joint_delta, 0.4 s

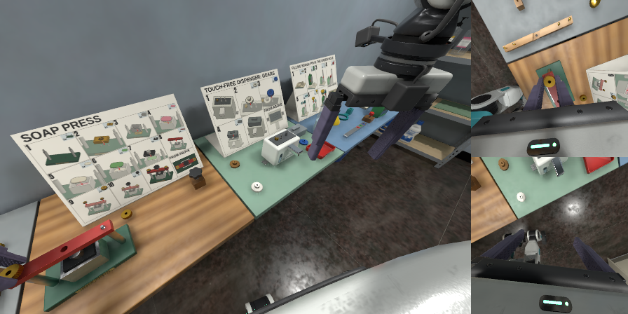R joints -6 117 28 122 -56 92 -123, 321 -330 1047, 0 0 -100, -28 -96 0, 128. L joints 83 84 -75 124 94 -97 136, 340 371 912, 0 0 -100, 99 10 0, 28. Torso joints 312. Base. Camera 148 -25 1284, 68 -22 -70, -30 -95 0

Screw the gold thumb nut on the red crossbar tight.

L484499516500499498154472 B500500500
